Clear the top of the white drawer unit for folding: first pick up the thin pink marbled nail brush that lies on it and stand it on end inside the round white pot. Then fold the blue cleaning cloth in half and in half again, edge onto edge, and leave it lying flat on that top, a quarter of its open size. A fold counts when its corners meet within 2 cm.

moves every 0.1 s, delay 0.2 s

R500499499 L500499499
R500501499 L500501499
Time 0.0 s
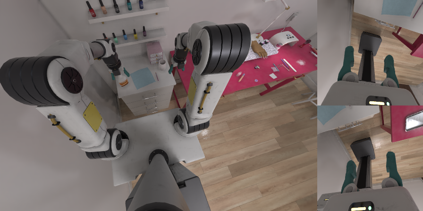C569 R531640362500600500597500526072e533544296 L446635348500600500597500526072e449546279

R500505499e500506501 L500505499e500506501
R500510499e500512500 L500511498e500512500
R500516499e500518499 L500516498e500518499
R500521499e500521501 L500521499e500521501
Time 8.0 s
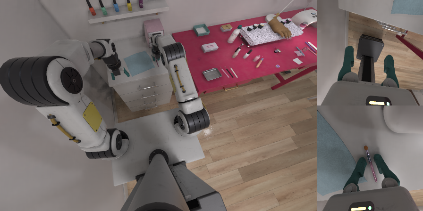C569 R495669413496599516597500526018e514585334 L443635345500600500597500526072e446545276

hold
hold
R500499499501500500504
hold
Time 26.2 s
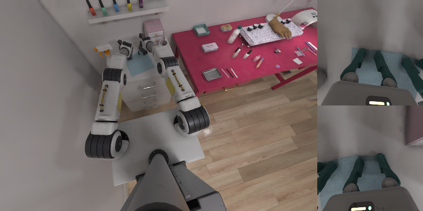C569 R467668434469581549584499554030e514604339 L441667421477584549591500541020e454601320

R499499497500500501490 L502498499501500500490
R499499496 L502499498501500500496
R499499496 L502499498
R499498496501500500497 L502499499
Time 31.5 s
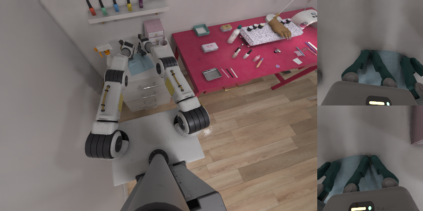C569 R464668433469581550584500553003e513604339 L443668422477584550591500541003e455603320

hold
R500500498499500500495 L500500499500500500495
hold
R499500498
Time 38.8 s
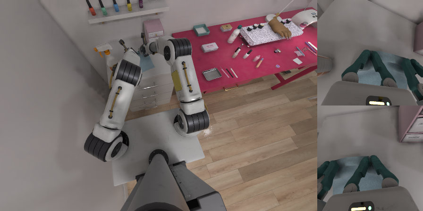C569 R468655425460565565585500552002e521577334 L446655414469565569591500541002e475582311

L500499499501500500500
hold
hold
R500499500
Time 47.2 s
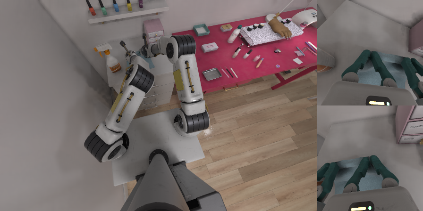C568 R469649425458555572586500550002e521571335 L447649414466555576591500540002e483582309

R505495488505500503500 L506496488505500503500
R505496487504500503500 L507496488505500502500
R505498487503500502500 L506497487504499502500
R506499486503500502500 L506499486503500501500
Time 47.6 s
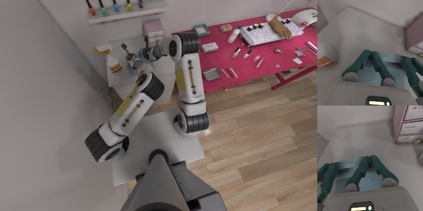C568 R471647421456548576587499550002e523568333 L449647409465548580592500540002e493585304

R506500486 L507500485502500501500
R507501487502500501500 L507502485502500501500
R506502487 L507502486502500501500
R506504486 L506504486
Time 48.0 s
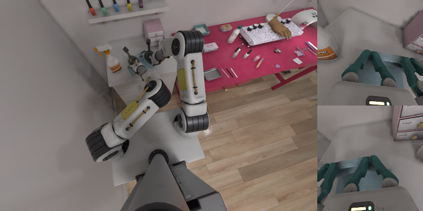C568 R474647416455544578587500550002e525565332 L452647404464544582592500540002e499588298

R505504486501500500500 L505504487501501500500
R505504487 L505504488
R504504489 L504504489
R503503492 L503503491
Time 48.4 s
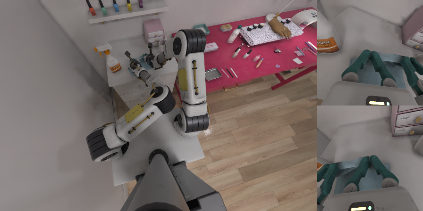C568 R476649411455543578587499550002e526564331 L454648399465542583592500539002e504591294

Re504502502
R500500498 L500500498
hold
hold
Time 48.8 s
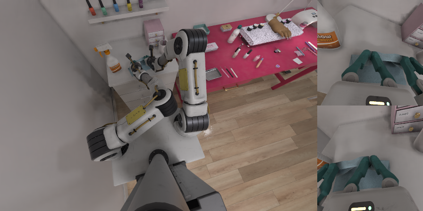C568 R478650408455543578587499550002e527563331 L455650396465542583592500539002e506592291

hold
hold
hold
L499500500
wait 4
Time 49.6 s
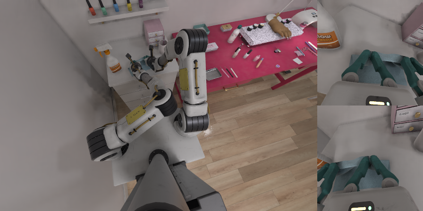C568 R478650408455543578587499550002e528563331 L455650396465543583592500539002e506592291

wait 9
Le498497502
Le496492503
Le493487505
Le490483507
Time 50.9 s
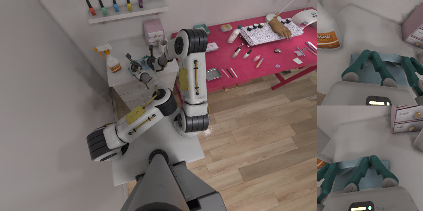C568 R478650408455543578587499550002e527563331 L455650396465543583592500539002e506591292

Le487480508
Le484478509
Le481477510
Le476475512
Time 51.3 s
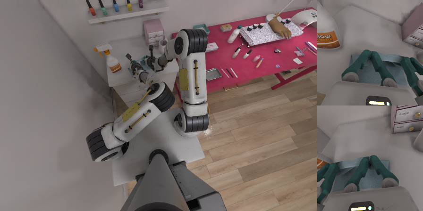C568 R478650408455543578587499550002e527563331 L455650396465542583592500539002e502585294

Le471473514
Le465473515
L500499499e461475516
Le458479515
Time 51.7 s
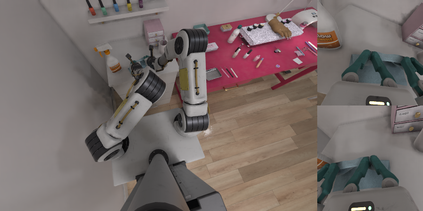C568 R478650408455543578587499550002e528563331 L455650396464542583592500539002e493575298

Le456483515
L499499499500501500500e456488514
L499498500e468493509
Le485498504
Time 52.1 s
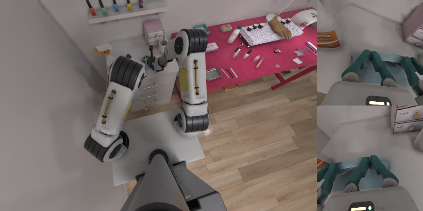C569 R479652405454543578586499551002e529565329 L457652393463542583591500540002e479569301

hold
L501500498
hold
hold
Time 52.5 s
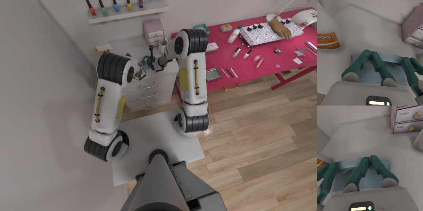C568 R478650408455543578587499550002e528563331 L455650396465542584592500539002e469565307

hold
hold
hold
hold
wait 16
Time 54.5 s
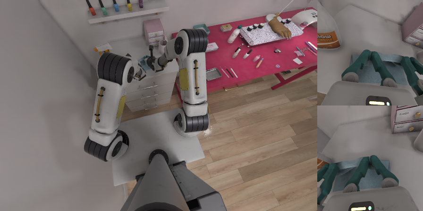C568 R478650408455543578587499550002e528563331 L455650396465542584592500539002e469565306

hold
hold
hold
hold
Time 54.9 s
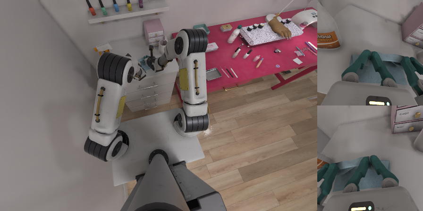C568 R478650408455543578587499550002e528563331 L455650396465542584592500539002e469565306

hold
hold
hold
hold
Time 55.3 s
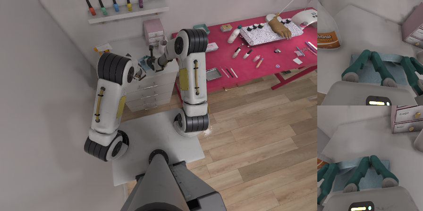C568 R478650408455543578587499550002e528563331 L455650396465542584592500539002e469565306

hold
hold
hold
hold
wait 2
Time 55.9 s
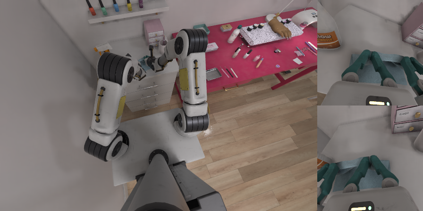C568 R478650408455543578587499550002e528563331 L455650396465542584592500539002e469565306

hold
hold
R499500501 L499500501
R498500503 L498501503499500500500
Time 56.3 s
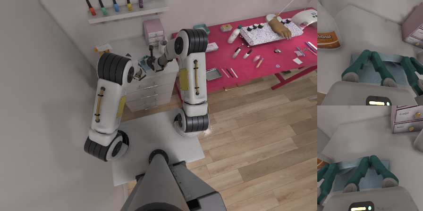C568 R478650408455543578587499550002e528563331 L455650396465542584592500539002e469565306

R497501505499500500500 L497502505
R497502506498500499500 L496501506499500499500
R496503506 L496502507498500499500
R496502507499500499500 L496503507
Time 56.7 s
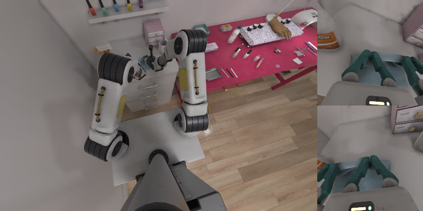C568 R477651410455543578587499550002e527564332 L455651397465543583592500539002e469566307

R496502507499500499500 L496503507499500499500
R496503506498500499500 L496502506499500499500
R496502505 L496501505
R497501504 L496501504499500500500
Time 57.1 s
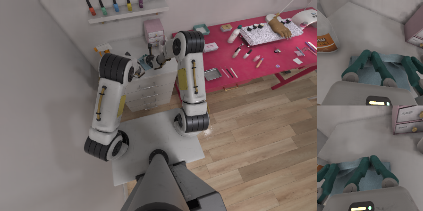C568 R476652413456545577586499550002e526566333 L453652401465545582592500539002e468568309

hold
hold
hold
hold
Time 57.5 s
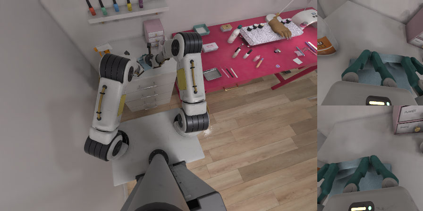C568 R474653415456547577586500550002e526568334 L452653403465547581592500539002e468569310

hold
hold
hold
hold
hold
hold
R499499499
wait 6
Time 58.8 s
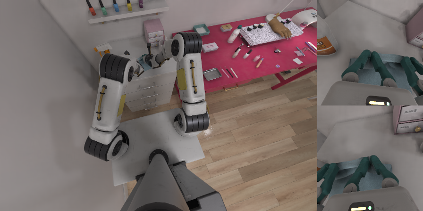C568 R474653415456547577586500550002e526568334 L452653403465547581592500539002e468569310

hold
hold
hold
hold
hold
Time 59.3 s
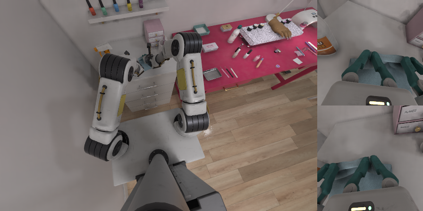C568 R474653415456547577587500550002e526568334 L452653403465547581592500539002e468569310

hold
hold
hold
hold
hold
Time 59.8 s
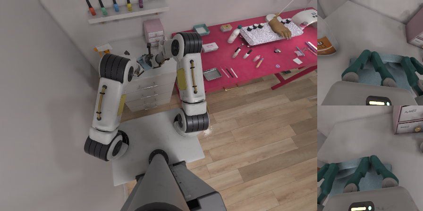C568 R474653415456547577586500550002e526568334 L452653403465547581592500539002e468569310

hold
hold
hold
hold
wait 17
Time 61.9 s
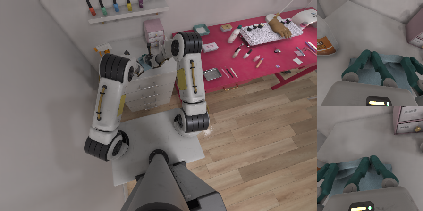C568 R474653415456547577587500550002e526568334 L452653403465547581592500539002e468569310

hold
hold
hold
hold
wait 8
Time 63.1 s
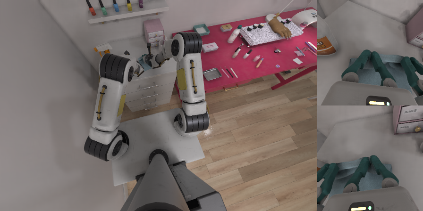C568 R474653415456547577587500550002e526568334 L452653403465547581592500539002e468569310

hold
hold
hold
hold
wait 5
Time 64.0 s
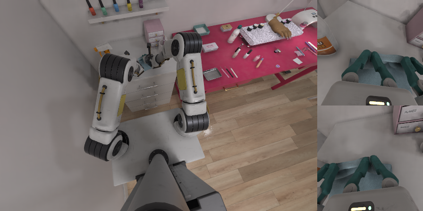C568 R474653415456547577586500550002e526568334 L452653403465547581592500539002e468569310

hold
hold
hold
hold
hold
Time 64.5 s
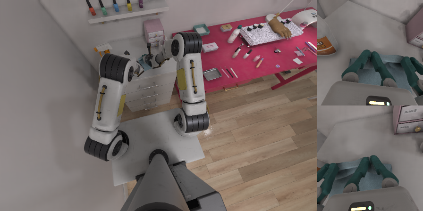C568 R474653415456547577587500550002e526568334 L452653403465547581592500539002e468569310

hold
R501500497499500499500 L501500497499500499500
R503502494497500498500 L502502495498500499500
R504503492496500498500 L503502492497500499500
R504503491496500498500 L504503491496500499500
R504502491497500498500 L504503491497500498500
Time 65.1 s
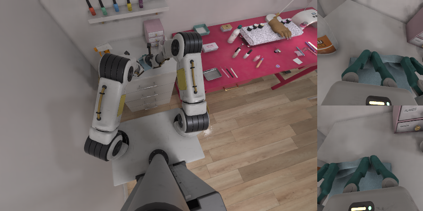C568 R475654414456549576586499550002e526567334 L452653402466548581592500539002e468568310

R505503490497500498500 L504503491498500499500
R505504490 L504503490498500499500
R504503490499500499500 L505503489
R504502489 L505503489
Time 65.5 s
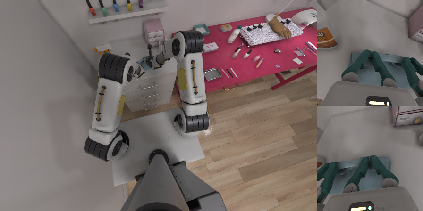C568 R477655410458553573586500550002e526566333 L454655399467552579592500539002e468567309

R504501489 L505503489501500500500
R505501490501501500500 L504502490502500501500
R505501490501500501500 L504501490502500501500
R504501491502500501500 L504500490502500501500
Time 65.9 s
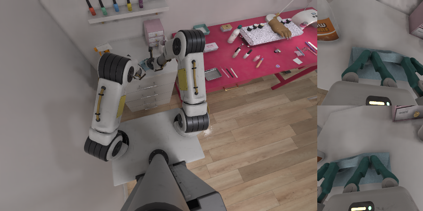C568 R478657406458554573586499550002e526564332 L456657395467553578592500539001e469566308

R504501491502500501500 L504500490503500501500
R503500492502500501500 L504500492503500501500
R503500494502500502500 L503501494503500501500
R501500496502500501500 L501500496502500501500
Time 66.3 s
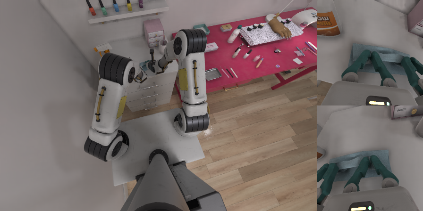C568 R480658403458552574587499550002e527564331 L458657391466550580592500539002e470566307

hold
hold
hold
hold
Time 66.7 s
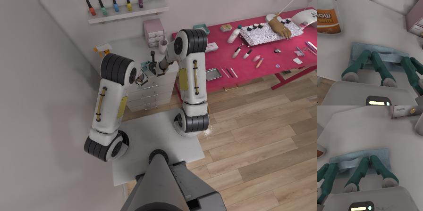C568 R481658401457550575587499550002e527564331 L458657389466547581592500539002e470566307

hold
hold
hold
hold
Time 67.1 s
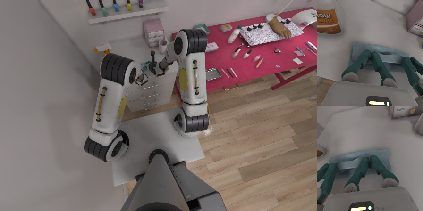C568 R481658401457550575587499550002e527564331 L459657389466547581592500539002e471566307

hold
hold
hold
hold
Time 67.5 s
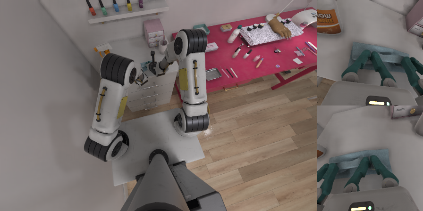C568 R481658401457550575587499550002e527564331 L458657389466547581592500539002e471566307

hold
hold
hold
hold
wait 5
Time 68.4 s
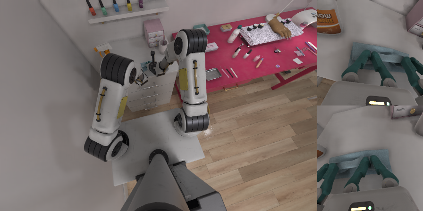C568 R481658401457550575587499550002e527564331 L458657389466547581592500539002e471566307

hold
hold
hold
hold
hold
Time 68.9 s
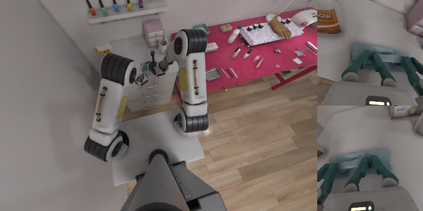C568 R481658401457550575587499550002e527564331 L458657389466547581592500539002e471566307

hold
hold
hold
hold
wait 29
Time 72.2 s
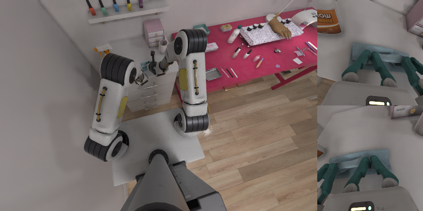C568 R481658401457550575587499550002e527564331 L458657389466547581592500539002e471566307

hold
hold
hold
hold
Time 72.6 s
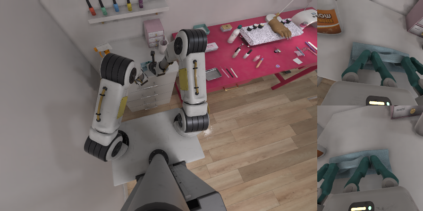C568 R481658401457550575587499550002e527564331 L458657389466547581592500539001e471566307

hold
hold
hold
hold
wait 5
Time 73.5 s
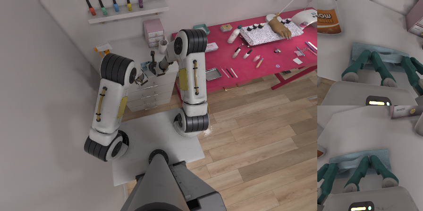C568 R481658401457550575587499550002e527564331 L458657389466547581592500539002e471566307

hold
hold
hold
R500495500 L500495500
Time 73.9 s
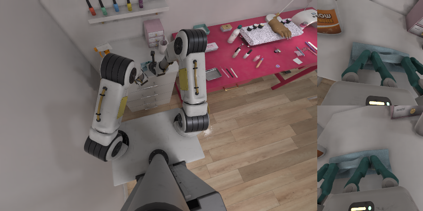C568 R481658401457550575587499550002e527564331 L458657389466547581592500539002e471566307

R500490501 L499490501500501500500
R500486501501500501500 L499486503
R500485501 L499485504500502500500
R500484503 L500485505500502500500
